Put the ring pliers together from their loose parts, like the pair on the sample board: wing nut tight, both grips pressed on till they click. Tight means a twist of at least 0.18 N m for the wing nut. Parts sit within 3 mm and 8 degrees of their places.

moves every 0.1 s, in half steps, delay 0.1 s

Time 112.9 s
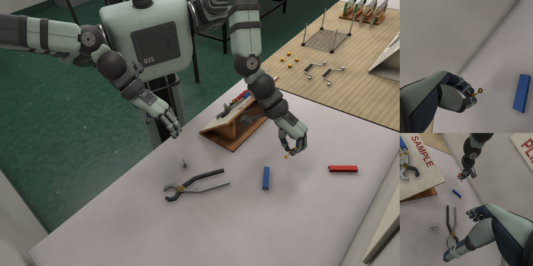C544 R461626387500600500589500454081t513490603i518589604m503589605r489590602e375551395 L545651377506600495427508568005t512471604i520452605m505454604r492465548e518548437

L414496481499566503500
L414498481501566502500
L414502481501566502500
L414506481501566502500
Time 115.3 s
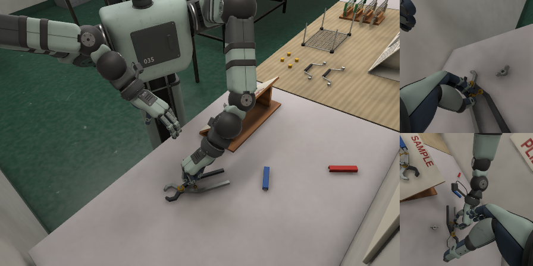C544 R461626387500600500589500454081t513490603i518589604m503589605r489590602e375551395 L478662367493600497591508542005t512470604i520453605m505453605r492464548e515568425

hold
L502500499
hold
hold
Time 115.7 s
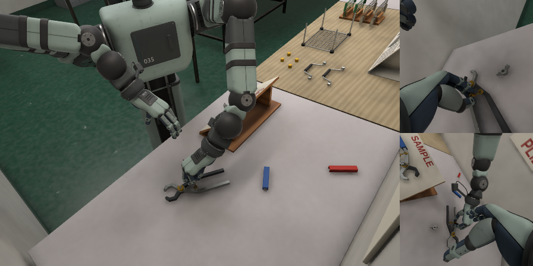C544 R461626387500600500589500454081t513490603i518589604m503589605r489590602e375551395 L478662367493600497590508542005t512470604i520453605m505453605r492464548e515568425

hold
L499498504500496500500t502494499
L499498504498492501500
L499498503496486499500
L499500503496482499500
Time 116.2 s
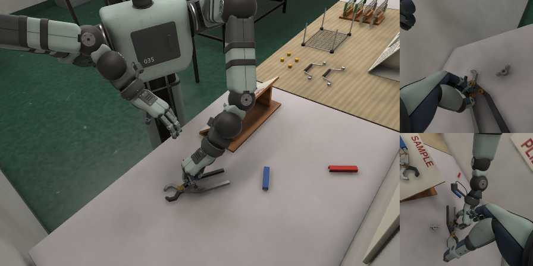C544 R461626387500600500589500454081t513490603i518589604m503589605r489590602e375551395 L478662367493600496589508545005t512470604i520453605m505453605r492464548e515567425

L498500501496482499500
L500500500497486499500
hold
hold
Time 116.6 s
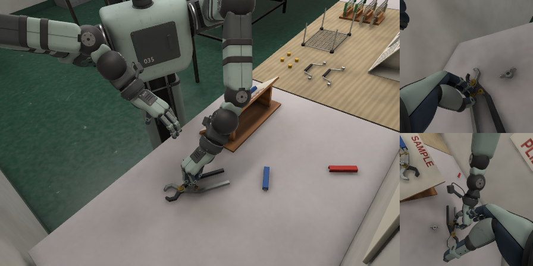C544 R461626387500600500589500454081t513490603i518589604m503589605r489590602e375551395 L478663367494600493583509555005t512470604i520453605m505453605r492464548e514565426

hold
L501500504499502498500
L499506504499504498500
L499512503499504498500
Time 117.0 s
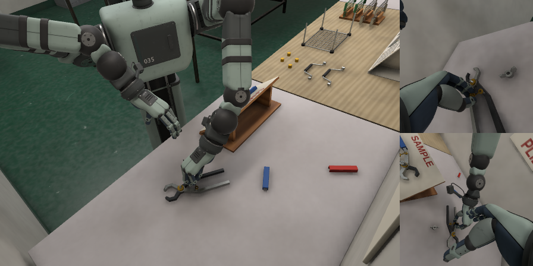C544 R461626387500600500589500454081t513490603i518589604m503589605r489590602e375551395 L478663367495600493583508555005t512470604i520453605m505453605r492464548e514565426

L501514502
L501510502
L501504502
hold
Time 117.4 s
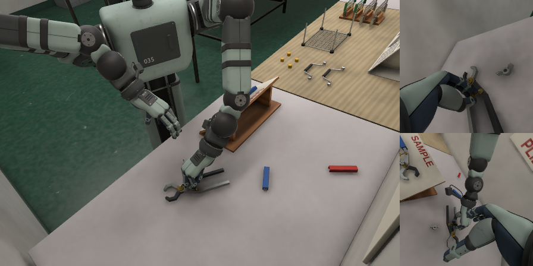C544 R461626387500600500589500454081t513490603i518589604m503589605r489590602e375551395 L478666366495600493584508553005t512470604i520453605m505453605r492464548e514567425

hold
Lt501496499i500502500
Lt500498500i500501500m500501500
Lt500501500i500500499m500499500
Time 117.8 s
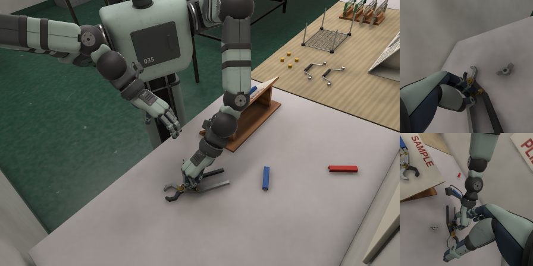C544 R461626387500600500589500454081t513490603i518589604m503589605r489590602e375551395 L478666366495600493584508553005t512471604i520452605m505453605r492464548e514567425

Li500499500
Lt500501500m500499500
Lt500501500i500499500m500498500
Lt500503500i500497500m500496500
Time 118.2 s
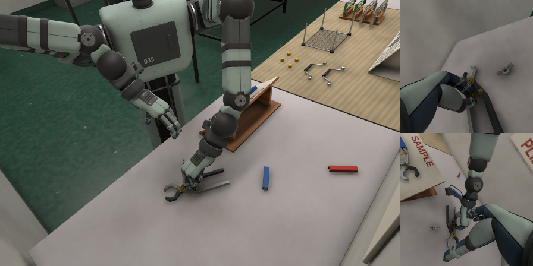C544 R461626387500600500589500454081t513490603i518589604m503589605r489590602e375551395 L478666366495600493584508553008t512472605i520451605m505452605r492464548e514567425

Lt500505500i500494500m500492500r500501502
Lr500501504
Lm500496500r500501505
Lr500501504
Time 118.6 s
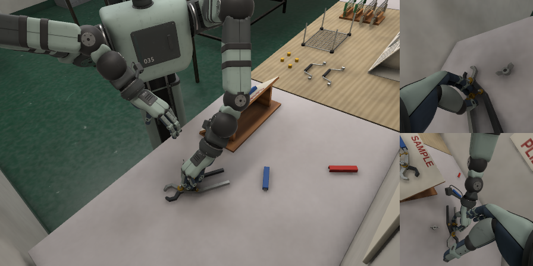C544 R461626387500600500589500454081t513490603i518589604m503589605r489590602e375551395 L478666367495600493584508553019t512476605i520446605m505445605r492465551e514567425

Lr500501503
hold
L501486504
L498472501r500500501
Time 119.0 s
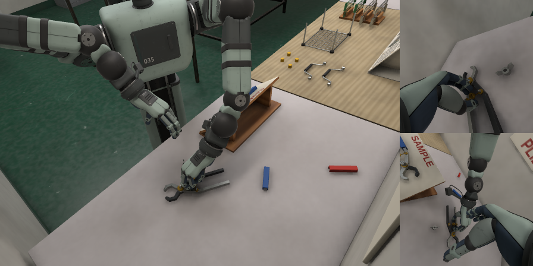C544 R461626387500600500589500454081t513490603i518589604m503589605r489590602e375551395 L478665367495600493584508553020t512477605i520445605m505444605r492466555e514567425

L488460487
L482458474500498500500i500499500
L497466471500494500500
L524474476500488500500t500501500i500498500m500499500
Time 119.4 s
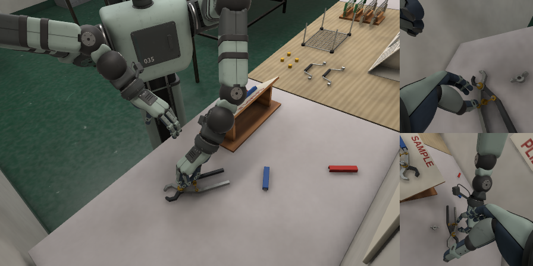C544 R461626387500600500589500454081t513490603i518589604m503589605r489590602e375551395 L475658363495600493584508554020t512477605i520445605m505444605r492466555e512563426

L571480493500480500500
L612482509500474500500m500498500
L629484518500470500500t501501500m500499500
L630484520501470502500t501502500i500499500m500499500
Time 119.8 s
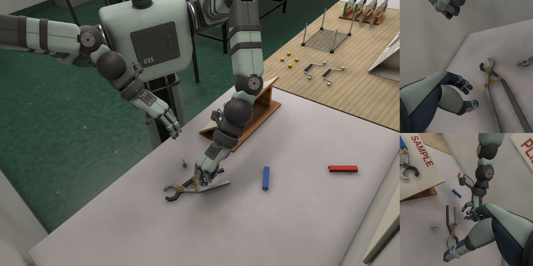C544 R461626387500600500589500454081t513490603i518589604m503589605r489590602e375551395 L493654361497600492574508567023t512478605i520443605m505443605r492466556e518560429

L629486518503472501500m500499500
L627490519502472499500i500499500
L627494517502470499500t500501500i500499500m500499500
L627498517500470500500t500501500i500499500m500499500
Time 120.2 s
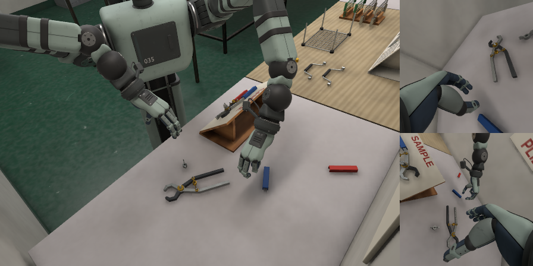C544 R461626387500600500589500454081t513490603i518589604m503589605r489590602e375551395 L521651365498600493558507581025t513480605i520442605m505442605r492466556e531557437

L627502517500472500500i500499500m500499500
L627506517500472500500t500501500i500499500m500499500
L627512517503472501500t500502500i500498500m500498500
L627516517503470501500
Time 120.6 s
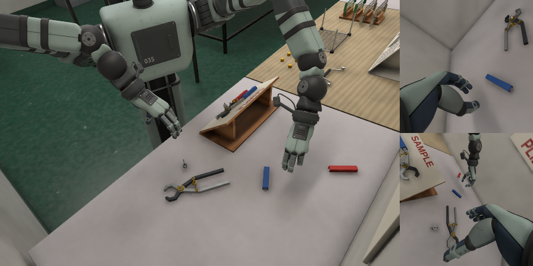C544 R461626387500600500589500454081t513490603i518589604m503589605r489590602e375551395 L549653368498600493539507592027t513480605i520441605m505441605r492466556e542560443

L627516517500470500500
L625518518500472500500t500501500m500499500
L614522515500474500500t500501500i500499500
L596524512500478500500
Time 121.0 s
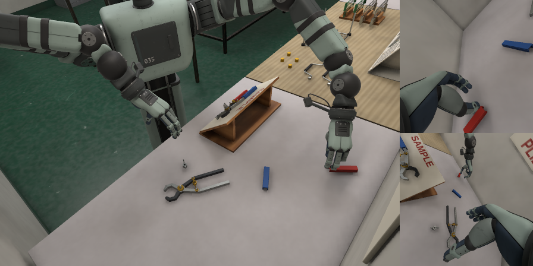C544 R461626387500600500589500454081t513490603i518589604m503589605r489590602e375551395 L576657372499600494519506598030t513482605i520439605m506439605r492466556e551570448

L555526508500486500500
L518526505
L498516501
L496504501
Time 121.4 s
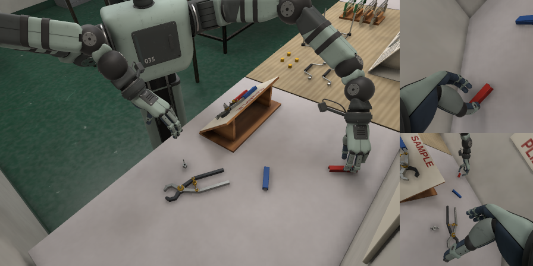C544 R461626387500600500589500454081t513490603i518589604m503589605r489590602e375551395 L587663373499600494510506599031t513482604i520439605m506439605r492466556e556579449

hold
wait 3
L496498501
L494496500
hold
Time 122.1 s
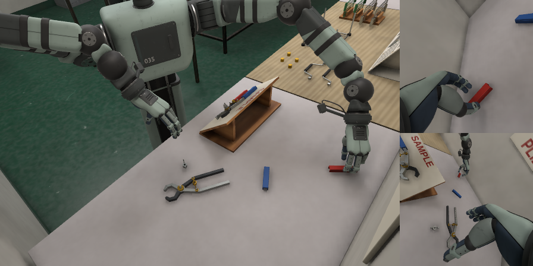C544 R461626387500600500589500454081t513490603i518589604m503589605r489590602e375551395 L587663373499600494510506599031t513482604i520439605m506439605r492466556e556580449

hold
hold
L499504503
L499510503
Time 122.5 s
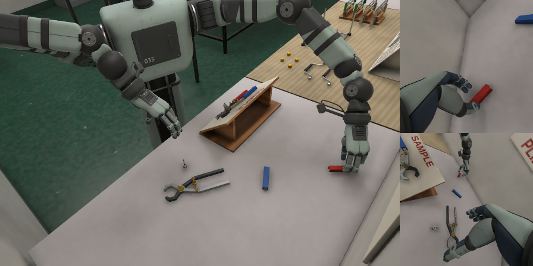C544 R461626387500600500589500454081t513490603i518589604m503589605r489590602e375551395 L586663373499600494510506599031t513482604i520439605m506439605r492466556e556580448

L497516503
L497520503499498498500
L497518503
L497512503
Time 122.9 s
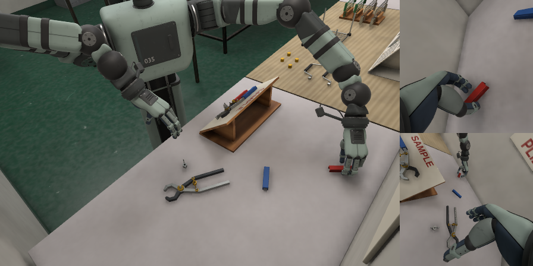C544 R461626387500600500589500454081t513490603i518589604m503589605r489590602e375551395 L586667373500600494509506599031t513482604i520439605m506439605r492466556e556582448

hold
hold
L498498501t500498500i500502500m500502500
Lt500495500i500505500m500505500
Lt500495500m500505500
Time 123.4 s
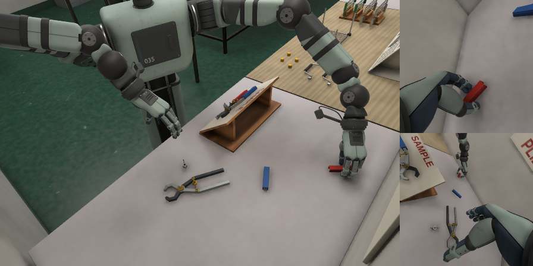C544 R461626387500600500589500454081t513490603i518589604m503589605r489590602e375551395 L586668373500600494509506599030t513482605i520439605m506440605r492466556e556583448

Lt500495500i500505500m500505500
Lt500496500i499505500m500505500
Lt500496500i499505500m500505500
Lt500496500i500505500m500506500
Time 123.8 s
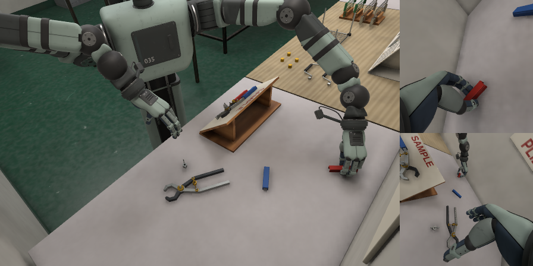C544 R461626387500600500589500454081t513490603i518589604m503589605r489590602e375551395 L586668373500600494509506599018t513476605i520446605m506446606r492466556e556583448

Lt500495500i500505500m500506500
L499496503t500499500i500502500m500501500
L499490503t501491497i499503498m499504497r500500499
L499480503t502483494i499507497m499507496r500500497
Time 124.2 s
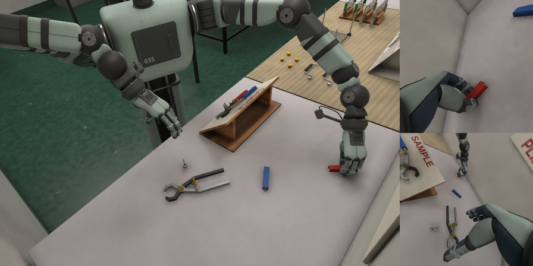C544 R461626387500600500589500454081t513490603i518589604m503589605r489590602e375551395 L586668373500600494509506599014t513475605i520449606m506449606r492466555e556583448

L497462503t502478491i498509496m499510495
L497450503
L496454501i498510496r500500498
L498468501m500510495r500500498
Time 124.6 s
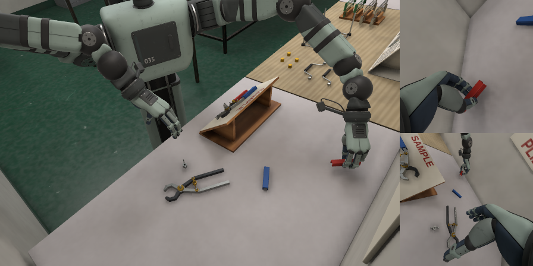C544 R461626387500600500589500454081t513490603i518589604m503589605r489590602e375551395 L586660373500600494509506599011t513472604i519449605m505450605r492466553e555578449

L499484503t501481493r500500498
hold
Lr500500498
hold
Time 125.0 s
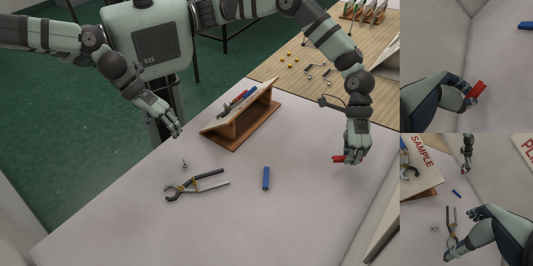C544 R461626387500600500589500454081t513490603i518589604m503589605r489590602e375551395 L586657373500600494509506599011t513473604i519449605m506450605r492466550e555575449

R496500499 L494498502
R481504491500506500500 L475494500500498500500i499510497m499510496r500499498
R460512479500512500500 L449490499500496500500
R429520459500522500500 L411484498500492500500e472442496
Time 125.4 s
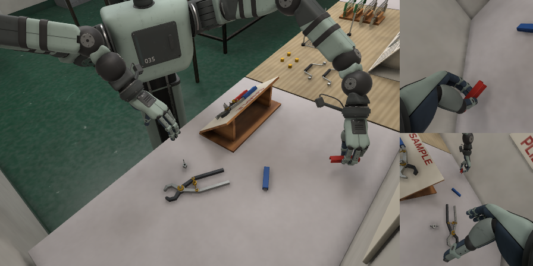C544 R459627386500600500588500452081t513490603i518589604m503589605r489590602e374552395 L583657373499600494508506599011t513473604i519449605m505450605r492466548e554573449

R405528444500530500500 L380482500500488500500
R392532437498534501500 L363478499499488498500r500499499
R392534435498534501500 L363482499501488497500
R394534435500534500500 L365486498502488499500
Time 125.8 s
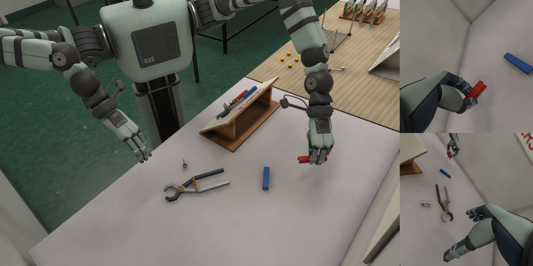C544 R439633373500600500575500434081t513490603i518589604m503589605r489590602e358561398 L558653372500600493500507600011t513473604i519449605m505450605r492465547e546559448

R396534436500534500500e430574532 L368492499502488499500
R399534439499534503500e444572530 L368496499500488500500
R407530443499532503500 L368498499500488500500
R431522459499524503500 L369502497500488500500
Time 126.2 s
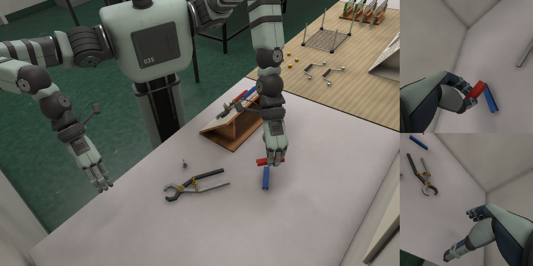C544 R417641359500600500556500417081t513490603i518589604m503589605r489590602e343577405 L529652371501600494491506599011t513473604i519449605m505450605r492464547e530550443

R457512476498514501500 L367508497500488500500
R480504489498506501500 L368510499500488500500
L374512499500488500500e404512467
L398514509500488500500e439520473
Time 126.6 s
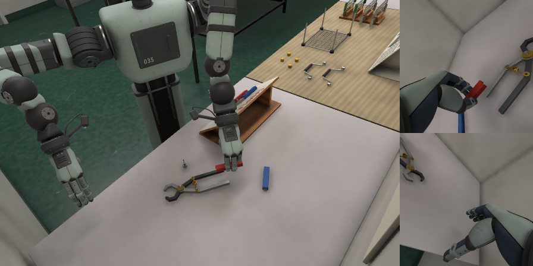C544 R408644354500600500548500412081t513490603i518589604m503589605r489590602e339583409 L500654370501600494483506598011t513473604i519449605m505450605r492464547e509548435

L431518520500490500500e480528477
L478526530e516528483
L513532534e525524486
L518532524e515522487
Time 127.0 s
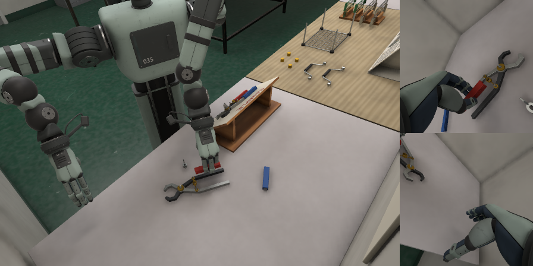C544 R408644354500600500548500412081t513490603i518589604m503589605r489590602e339583409 L488659375501600495477506597011t513473604i519449605m505450605r492464547e503552431

L509528510
L501516504
L499504503
hold
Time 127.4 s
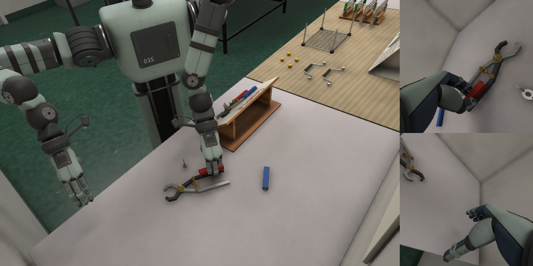C544 R408644354500600500548500412081t513490603i518589604m503589605r489590602e339583409 L490664376501600495477506597011t513473604i519449605m505450605r492464547e505556429

hold
hold
hold
R503498503 L503500501
L505500503
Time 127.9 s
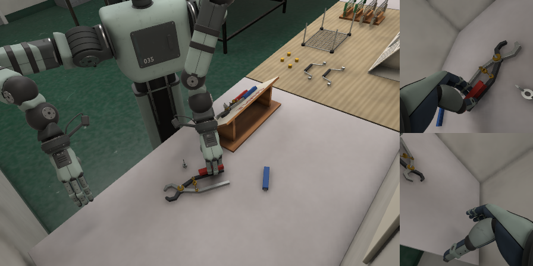C544 R408644354500600500548500412081t513490603i518589604m503589605r489590602e339583409 L490664377501600495477505597011t513473604i519449605m505450605r492464547e505556428

R503498503 Lt500480492r499499500
hold
hold
hold
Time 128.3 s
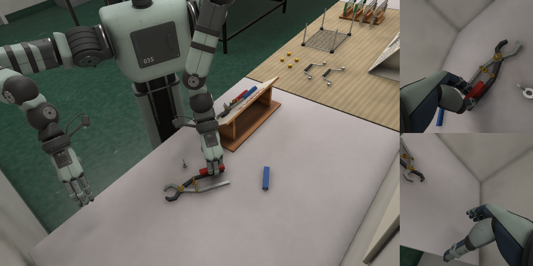C544 R409644354500600500548500412081t513490603i518589604m503589605r489590602e339583408 L490664377501600495477505597011t512473604i519450605m505450605r491464547e505556428

L501500502498498501500
hold
L499502503498496501500
L499502503498496501500
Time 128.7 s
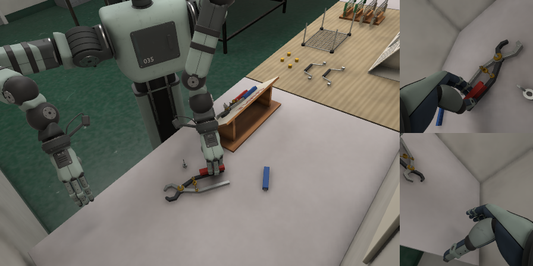C544 R409644354500600500548500412081t513490603i518589604m503589605r489590602e339583408 L490664376501600494476506597011t511473604i519450605m505449606r491464547e505556428

L499502503497496503500
L501500502497496503500
L501500504t502481493m500511495
hold
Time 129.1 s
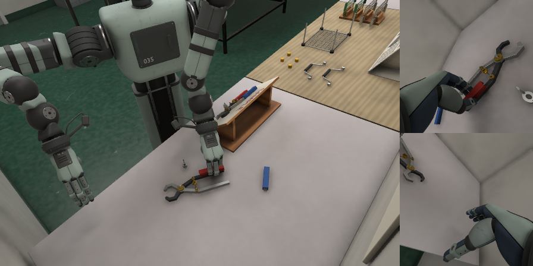C544 R408644354500600500548500412081t513490603i518589604m503589605r489590602e339583408 L490665376500600492473507596011t511473604i519450605m505449606r491464547e505557428

hold
hold
hold
L501498502502498499500
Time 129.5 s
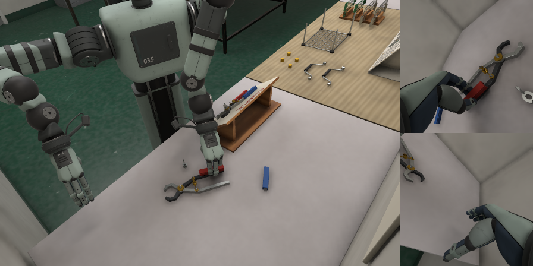C544 R409644354500600500548500412081t513490603i518589604m503589605r489590602e339583408 L490665376500600492473507596011t511473604i519450605m506450606r491464547e505557428

L501498502502496499500t503480493
L503498501502494499500
hold
L501500502500498500500
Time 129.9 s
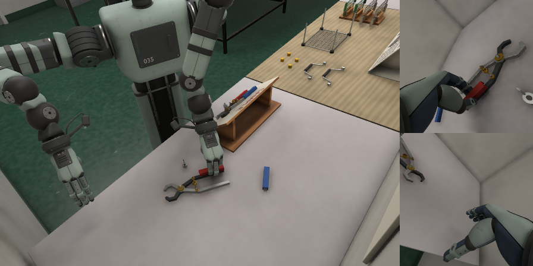C544 R409644354500600500548500412081t513490603i518589604m503589605r489590602e339583408 L490665376500600494470506595011t512473604i519450605m506450606r491464547e504557428

L501500502500498500500
hold
hold
hold
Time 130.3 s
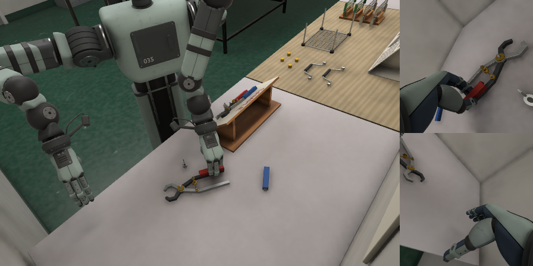C544 R409644354500600500548500412081t513490603i518589604m503589605r489590602e339583408 L490665376500600494469506595011t512473604i519450605m506450606r491464547e503558427

L501500504
L501506504t504480492m498511494
L501512504
L501516502e508520491
L501520504e513526490
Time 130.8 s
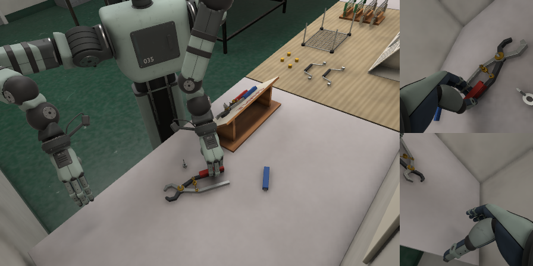C544 R408644354500600500548500412081t513490603i518589604m503589605r489590602e339583408 L490666376501600494469506595011t513473604i519450605m505450605r491464547e503558427

R503498501 L501526504e515528487
L501528504t502479492m500509496e513528488
hold
hold
